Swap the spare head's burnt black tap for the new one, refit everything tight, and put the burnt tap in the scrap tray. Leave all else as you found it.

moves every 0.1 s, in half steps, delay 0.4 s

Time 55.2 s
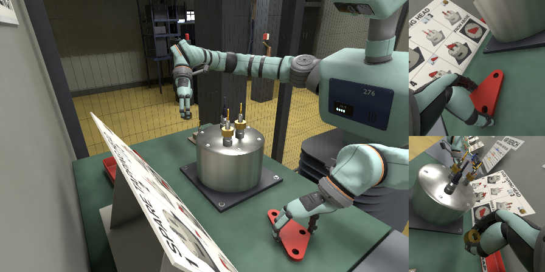C526 R484567425500600500495500400023t512521604i518557606m503557605e527538505 L546602337499600503599500511064t513497605i518421605m504421606e626537294

R503554501
R504538499
R503528501
R503522501
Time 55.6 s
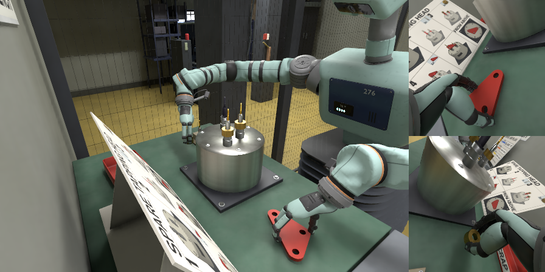C526 R484589425500600500495500400023t513521604i518557606m503557605e527547506 L546602337500600503599500511064t513497605i518421605m504421606e626537294

R503510501
R503500501
hold
hold
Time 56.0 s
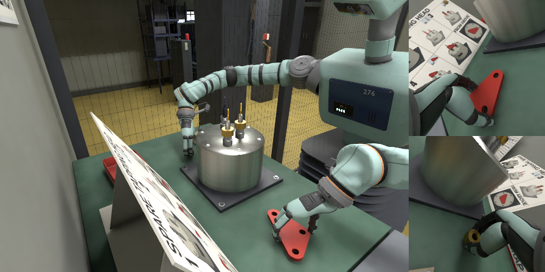C526 R484600425500600500495500400023t513521604i518557606m503557605e528552506 L546602337499600503599500511064t513497605i518421605m504421606e626537294

hold
hold
R502496499
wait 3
Rt500508498i500494498m500498499
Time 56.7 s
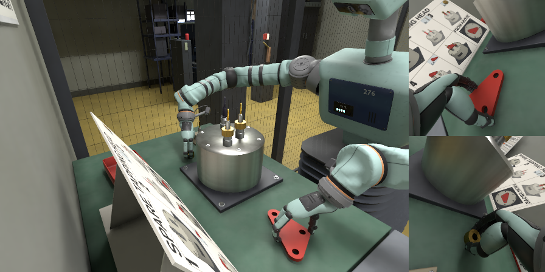C526 R484602425500600500495500400023t513521604i518557606m503557605e528553506 L546602337499600503599500511064t513497605i518421605m504421606e626537294

Rt500499500i500499500m500499500
Ri500501500m500501500
Rt500499500i500502500m500502500
Rt500499500i500503500m500503500
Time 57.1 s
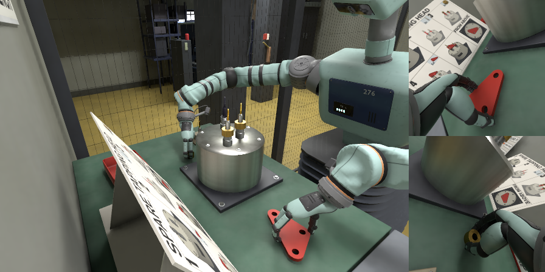C526 R484602425500600500495500400024t513521604i518557606m503557605e528553506 L546602337499600503599500511064t513497605i518421605m504421606e626537294

Rt500498500i500503500m500503500
Rt500492500i500508500m500508500
Ri500508500
hold
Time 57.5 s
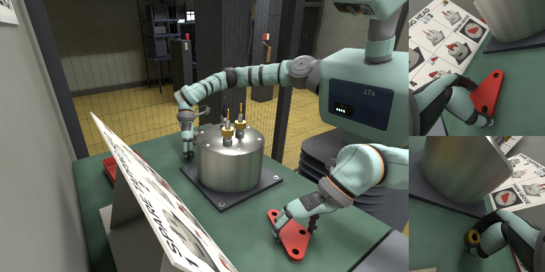C526 R484602425500600500495500400028t512519604i518559606m503559605e528553506 L546602337499600503599500511064t513497605i518421605m504421606e626537294

hold
Rm500501500
hold
R503488501
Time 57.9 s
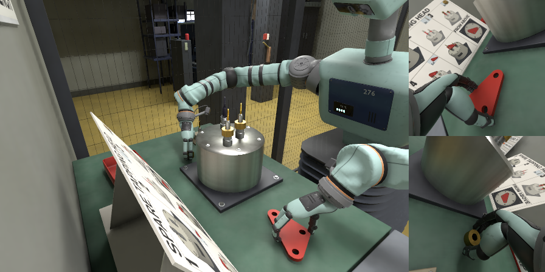C526 R484602425500600500495500400042t512512604i518567606m503566605e528553506 L546602337499600503599500511064t513497605i518421605m504421606e626537294

R503470501
R503446501
R503422501
R503406501
R502398499
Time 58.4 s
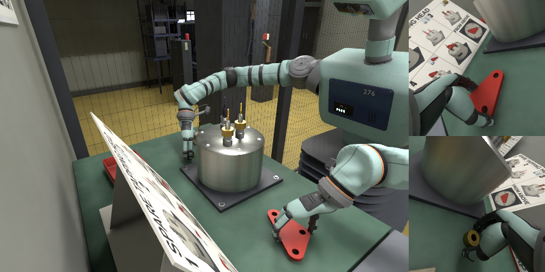C526 R484600425500600500495500400045t512511604i518568606m503568605e528553506 L546602337499600503599500511064t513497605i518421605m504421606e626537294

R502396499
R503398501
R503396501500502500500
R503396501
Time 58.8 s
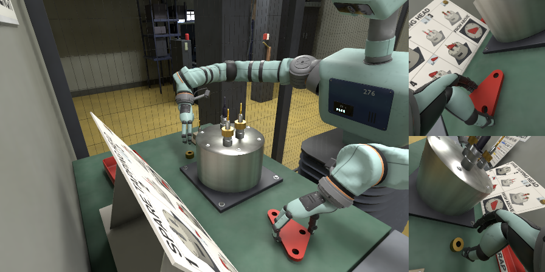C526 R484583425500600500495500400045t512511604i518568606m503568605e527545506 L546602337499600503599500511064t513497605i518421605m504421606e626537294

R511398495500508500500e498452482
R524404489500518500500
R534420482500526500500t501502500i499499499
R540444477500530500500t501507500i499496500m500498500
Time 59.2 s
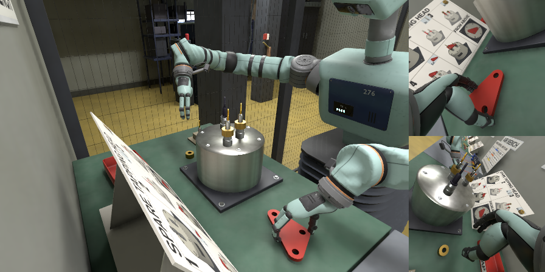C526 R484560425500600500494500400045t512511604i518568606m503568605e527536504 L546602337499600503599500511064t513497605i518421605m504421606e626537294

R542462476499534498500t500502500i500499500m500499500
R542476476499534498500t500507499i500495500m500497500
R542482476498534501500t500501500i500498500m500498500
R542488476500534500500t500503500i500498500m500499500
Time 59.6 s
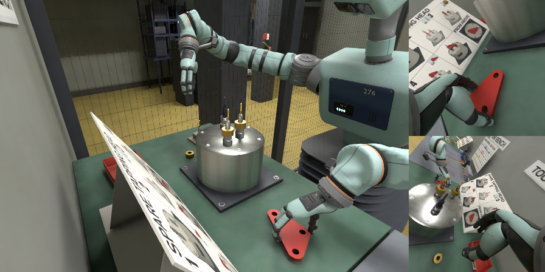C526 R489542422500600500479500402044t513512604i518568605m503568605e527526503 L546602337499600503599500511064t513497605i518421605m504421606e626537294

R544492475500534500500t500498500m500499500
R544494475500534500500t500498500
R544496475499534498500t500501500i500497500m500496500
R542498476499534498500t500504500m500499500
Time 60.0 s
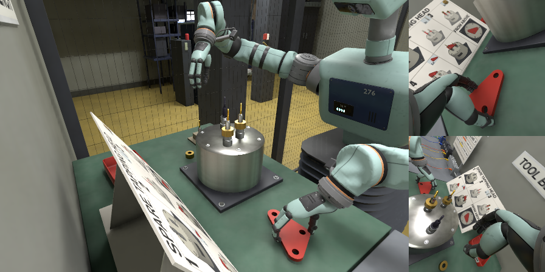C526 R497537417500600500456500410035t513517604i518564605m503565605e529520503 L546602337499600503599500511064t513497605i518421605m504421606e626537294

R539508479500532500500t500501500m500499500
R534528482500528500500t500502500i500498500m500499500
R524538489500518500500t500508499i500494499m500496500
R512536497500508500500t500501500i500499500m500500501
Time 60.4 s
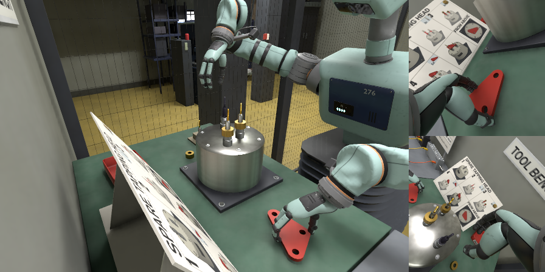C526 R507537410500600500432500427034t513516604i518562605m503563605e529515500 L546602337499600503599500511064t513497605i518421605m504421606e626537294

R504526499t500498500i500501500m500499500
R501510502t500496501
Ri500502500
hold
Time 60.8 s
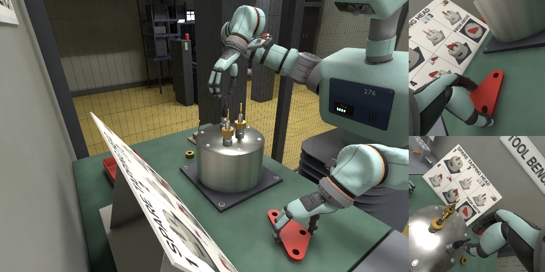C526 R513543407500600500420500440025t513521604i518558605m503561605e528512495 L546602337499600503599500511064t513497605i518421605m504421606e626537294

hold
R503508501
R503520501
R502528503 L501496502
R502530503
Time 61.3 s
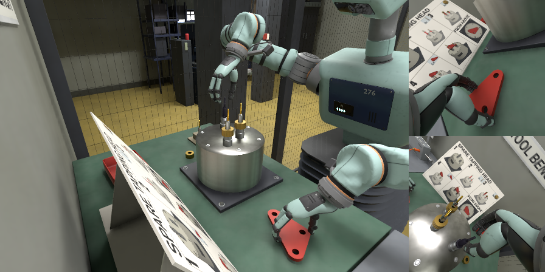C526 R513546407500600500420500440030t513518605i518560605m503561605e528514495 L546602337499600503599500511064t513497605i518421605m504421606e626537294

R504526502
R504522502
hold
R501500502
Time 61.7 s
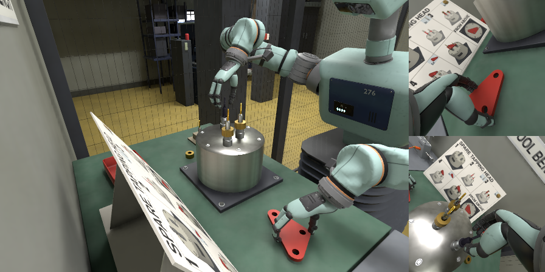C526 R513551407500600500420500440030t513518605i518561605m503561605e527516496 L546602337499600503599500511064t513497605i518421605m504421606e626537294

hold
Rt500506500i500496500m500496500
hold
Rt500506500i500495500m500496500
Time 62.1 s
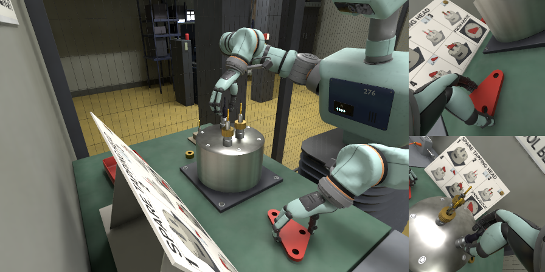C526 R513556407500600500420500440030t513518605i518561605m503561605e527518496 L546602337499600503599500511064t513497605i518421605m504421606e626537294

Rt500505500i500495500m500496500
Rt500504500i500495500m500496500
Rt500505500i500495500m500496500
Rt500505500i500495500m500495500
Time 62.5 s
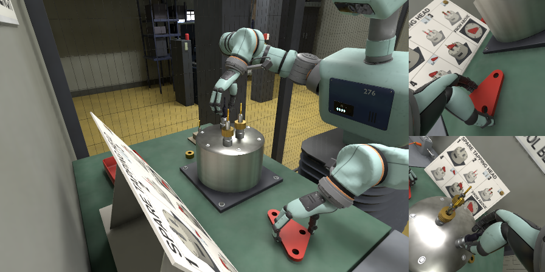C526 R513556407500600500420500440022t513523605i518557605m503557605e527518496 L546602337499600503599500511064t513497605i518421605m504421606e626537294

R503498501t500505500i500495500m500495500
Rt500502500i500495500m500495500
Rt500500499i500500499m500495500
Rt500504499i500497499m500500499
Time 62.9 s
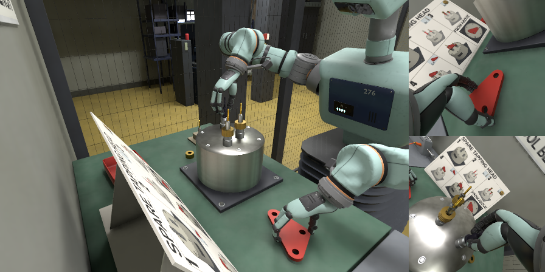C526 R513556407500600500420500440012t513528605i518552605m503553605e527518496 L546602337499600503599500511064t513497605i518421605m504421606e626537294

Rt501509497i500495498m500500499
Rt501511497
Rt501509498m500498500
Rm500498499
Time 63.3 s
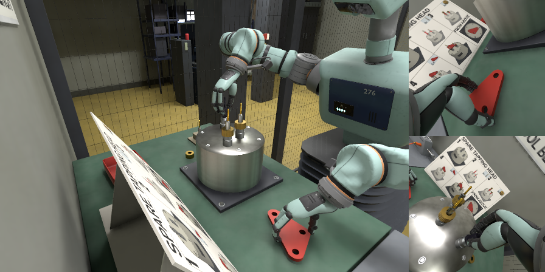C526 R513556407500600500420500440008t513528605i518549605m503548606e527518496 L546602337499600503599500511064t513497605i518421605m504421606e626537294

R501490502
R501480502
R501472502
R503466501
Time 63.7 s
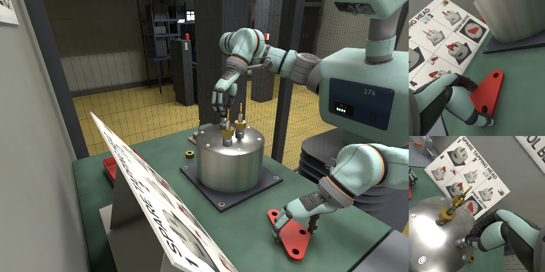C526 R513556407500600500420500440006t513531605i518549605m503549605e527518496 L546602337499600503599500511064t513497605i518421605m504421606e626537294

R501454502
R498436504
R476442518500504500500
R446468541500510500500
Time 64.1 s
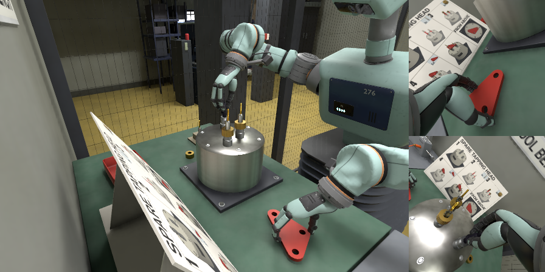C526 R513552407500600500420500440006t513531605i518549605m503549605e527517496 L546602337499600503599500511064t513497605i518421605m504421606e626537294

R424492559500514500500t500508497i499494498m501497499
R417506563500516500500m501496499
R416512564501516502500t501509497i499493498
R417512563501516502500t501510497m500496498
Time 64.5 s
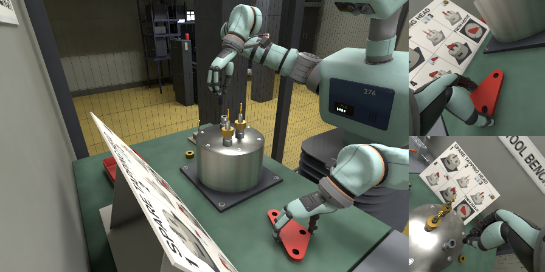C526 R509541410500600500418500442006t513531605i518549605m503549605e529512497 L546602337499600503599500511064t513497605i518421605m504421606e626536294

R418512561499516503500
R418512561499514503500
R419518562501514502500
R422528560500516500500
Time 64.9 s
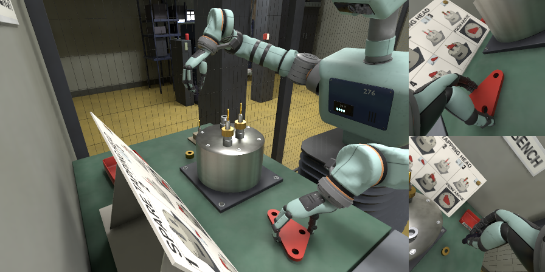C526 R490543424501600500412501452005t513531605i518548605m504549605e531516504 L546602337499600503599500511064t513497605i518421605m504421606e626537294

R428542554499514503500
R437560545499512503500e492524498
R451578535501510502500e494526499
R470590523
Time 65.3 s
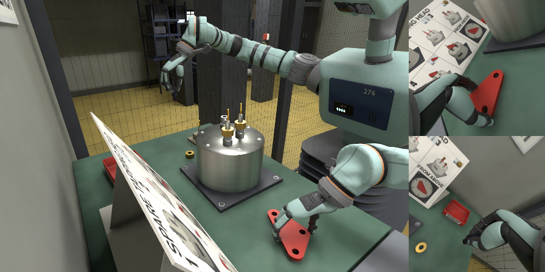C526 R474546436501600500408501461005t513531605i518548606m503549605e532520508 L546602337499600503599500511064t513497605i518421605m504421606e626536294

R485598513499502503500
R496604505
R503598501
R503584501
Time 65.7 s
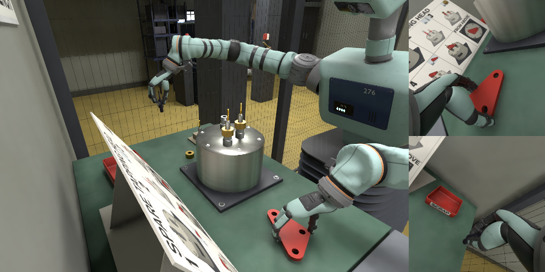C526 R458563447501600500405501470005t513531605i518548606m503549605e531525509 L546602337499600503599500511064t513497605i518421605m504421606e626536294

R503564498
R503542498
R503526501
R503518501
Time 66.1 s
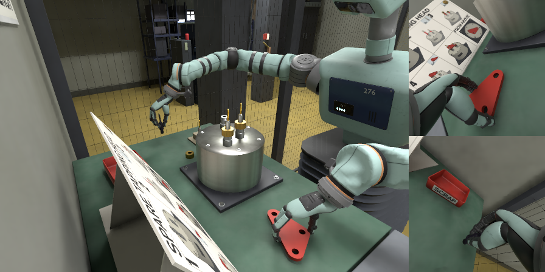C526 R456585448500600500404500471005t513531605i518548605m503549605e530533510 L546602337499600503599500511064t513497605i518421605m504421606e626536294

R504510499
R503502501
R503498501
hold
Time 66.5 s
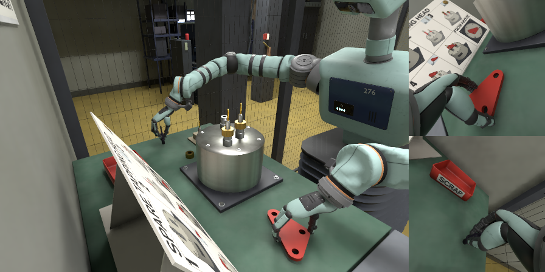C526 R456595448500600500404500471005t513531605i518548605m503549605e529537509 L546602337499600503599500511064t513497605i518421605m504421606e626536294

hold
Rt501505499i500497499m500498500
Rt501500500i500500501m500500501
Rt500499500i500501500m500501500
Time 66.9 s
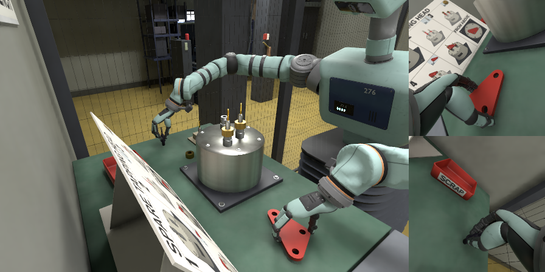C526 R457596448500600500404500471005t513531605i518548605m503549605e529538509 L546602337499600503599500511064t513497605i518421605m504421606e626536294

Rt500499500i500502500m500502500
Rt500498499i500502499m500503499
Rt500497500i500503500m500503500
Rt500491500i500508500m500508500
Rt500489500i500510500m500509500
Rt500492500m500506500
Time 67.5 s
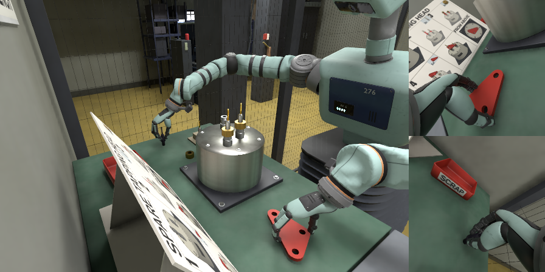C526 R457596448500600500404500471009t513529605i518550606m503551605e529538509 L546602337499600503599500511064t513497605i518421605m504421606e626536294

hold
hold
hold
hold
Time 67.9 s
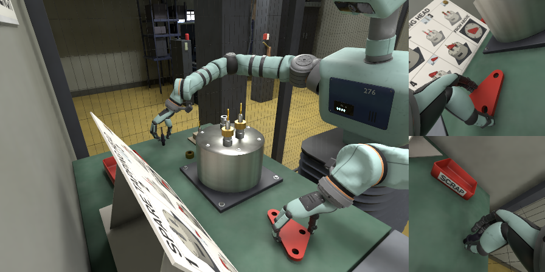C526 R457596448500600500404500471026t513520605i518558606m503559605e529538509 L546602337499600503599500511064t513497605i518421605m504421606e626536294

hold
R503488501
R503474501
R503454501
R502434499
R506422501500502500500
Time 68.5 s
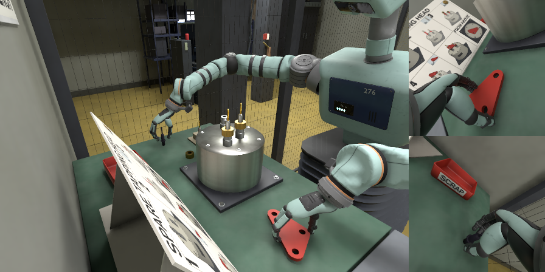C526 R457596448500600500404500471030t513518605i518561605m503560605e529538509 L546602337499600503599500511064t513497605i518421605m504421606e626536294

R511418502500504500500e506464501
R535436505500508500500
R567464513502518499500
R586482517502524499500
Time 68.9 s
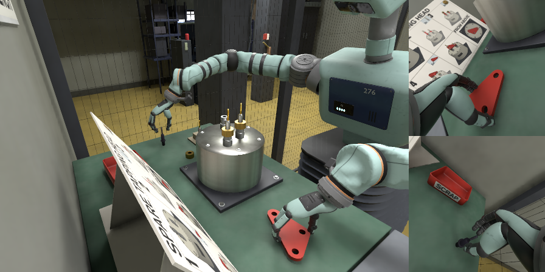C526 R457585448500600500404500471030t513518605i518561605m503560605e530535510 L546602337499600503599500511064t513497605i518421605m504421606e626536294

R594492518499526498500
R597498519499526498500
R597498519501526497500
R581510515501522497500
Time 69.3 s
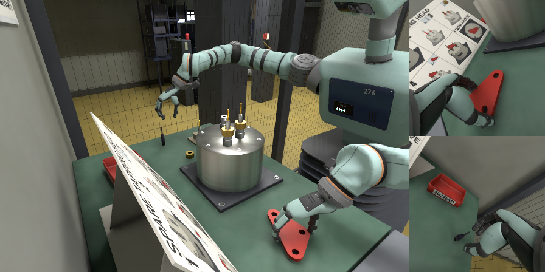C526 R467574450500600500402500481030t513518605i518561605m503560605e534527514 L546602337499600503599500511064t513497605i518421605m504421606e626536294

R554532509501516497500
R531542506
R513538501
R506524501
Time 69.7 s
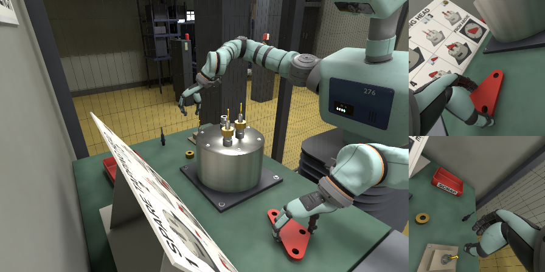C526 R487574454499600499400499500030t513518605i518561605m503560605e541523522 L546602337499600503599500511064t513497605i518421605m504421606e626536294

R503508501
R503498501
hold
hold
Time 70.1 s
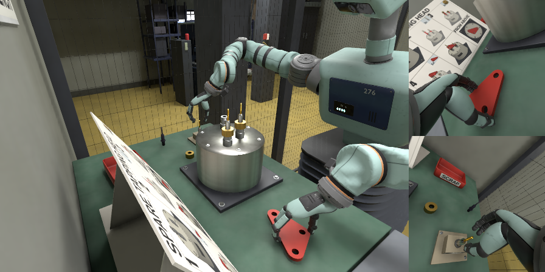C526 R492583455500600500400500505030t513518605i518561605m503560605e542524523 L546602337499600503599500511064t513497605i518421605m504421606e626536294

hold
R503508501
R503520501501502502500
R502528499
R502530499
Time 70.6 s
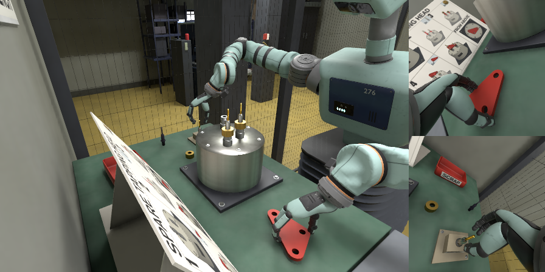C526 R493583455500600500400500505030t513518605i518561605m503560605e542524523 L546602337499600503599500511064t513497605i518421605m504421606e626536294

R502526499
R503520501
R503510501
hold
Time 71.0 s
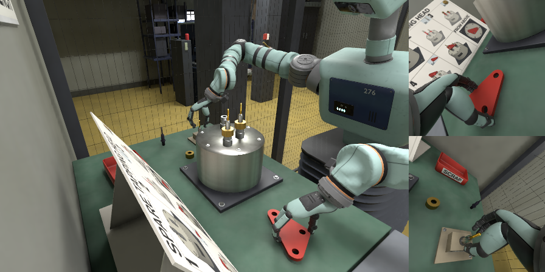C526 R492589455500600500400500506030t513518605i518561605m503560605e541526523 L546602337499600503599500511064t513497605i518421605m504421606e626536294

hold
Rt500505500i499497500m500497500
R503498501t500507500i499494500m500495500
Rt500507500
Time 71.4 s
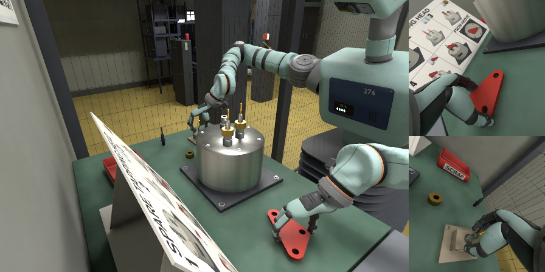C526 R492593455500600500400500506030t513518605i518561605m503560605e540528522 L546602337499600503599500511064t513497605i518421605m504421606e626536294

Rt500506500i500494500m500495500
Rt500505500i500494500m500495500
Rt500505500i500494500m500495500
Rt500506500i500494500m500495500
Rt500502500i500495500m500495500
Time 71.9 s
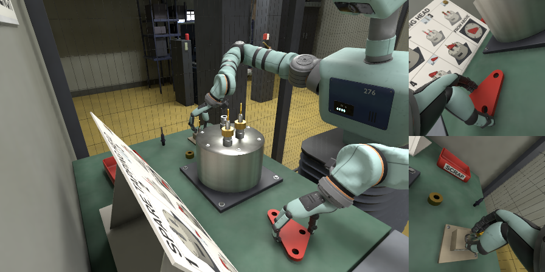C526 R493593455500600500400500506018t513525605i517556606m503556605e540528522 L546602337499600503599500511064t513497605i518421605m504421606e626536294

Rt500500499i500499499m500495500
Rm500495500
Rt500501499m500495500
Rt500506499i500495499m501500499
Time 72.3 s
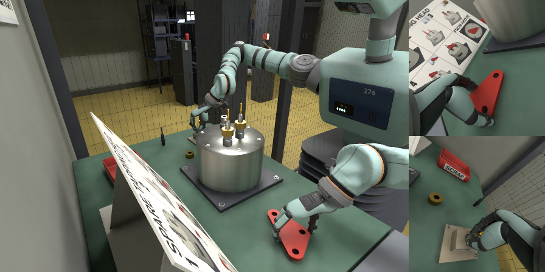C526 R493593455500600500400500506009t513529605i518550606m503550605e540528522 L546602337499600503599500511064t513497605i518421605m504421606e626536294

Rt501511498i500492499m501500499
R503494501t501510498
R503484501 Lm499511499
R502476499i499493497m500498499
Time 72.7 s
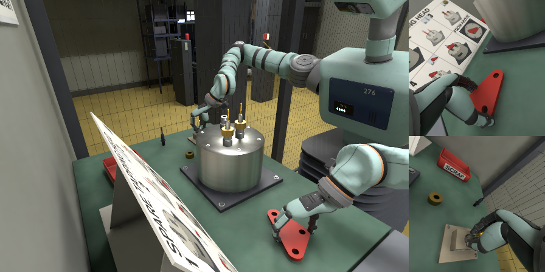C526 R492593455500600500400500506007t513528605i518550605m503544606e540528522 L546602337499600503599500511064t513497605i518421605m504421606e626536294

R502468499
R503462501i499493497
R503448501
R503432501t501509497
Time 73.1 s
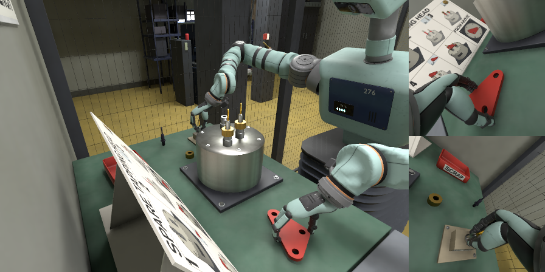C526 R493591455500600500400500506005t513530605i518549607m504546605e540528522 L546602337499600503599500511064t513497605i518421605m503421606e626536294

R502416499i499492497
R502404499
R505400494500496500500t502510497i499491497m500498499
R508400487500494500500
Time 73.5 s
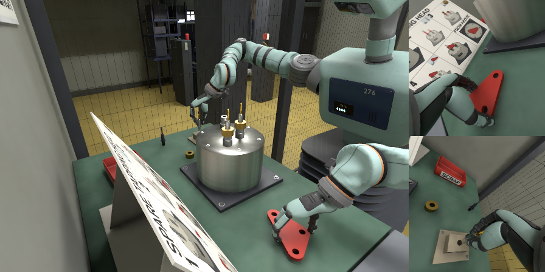C526 R493582454500600500400500506005t513530605i518549606m504546605e542525523 L546602337499600503599500511064t513497605i517421605m502421606e626536294

R513406472500488500500i500491497e488478479
R520416455500482500500
R529432439500474500500
R533448427500470500500
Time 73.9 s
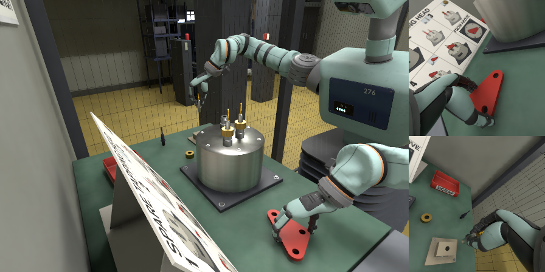C526 R493561453500600500400500504005t513530605i517549606m504545605e544520524 L546602337499600503599500511064t513497605i517421605m502421606e626536294

R535466420500468500500
R537480419500466500500
R537490422500466500500
R537496422500466500500
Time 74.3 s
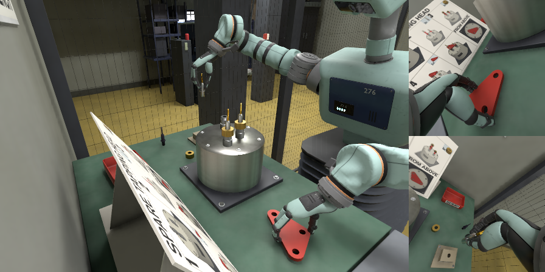C526 R498545442500600500401500488005t513530605i518549606m503545605e541516518 L546602337499600503599500511064t513497605i517421605m502421606e626536294

R535498420500466500500
R535500423497468499500
R529512437497472499500
R523524455497480499500
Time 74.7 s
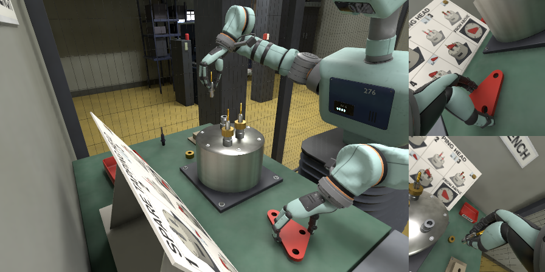C526 R505541424500600501407500463005t513530605i518549606m503545605e533514508 L546602337499600503599500511064t513497605i517421605m502421606e626536294

R513530477498490501500
R505528494500496500500
R504516502
hold
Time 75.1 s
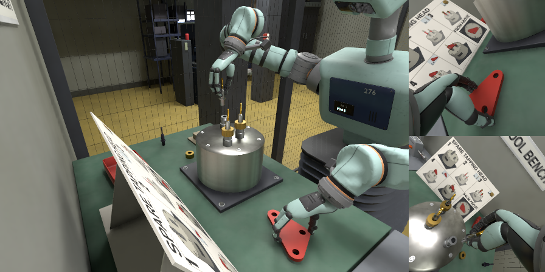C526 R512544409500600501418500443005t513530605i518549606m503545605e527516496 L546602337499600503599500511064t513497605i517421605m502421606e626536294

R501498502
Lt500466495m501511499
hold
hold
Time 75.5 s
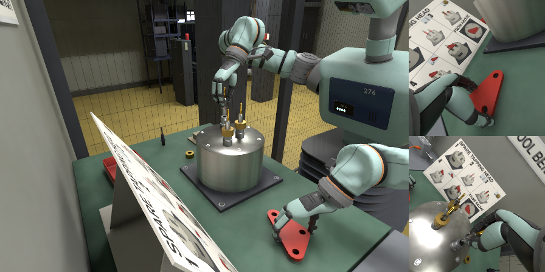C526 R513549407500600501420500440005t513530605i518549606m503545605e526519494 L546602337499600503599500511064t513497605i517421605m502421606e626536294

R497500502500500486500
R491502504500500471500t503511496
R489504502501500473500
R494504502501500480500 Lt503467495
R498502501499500488500
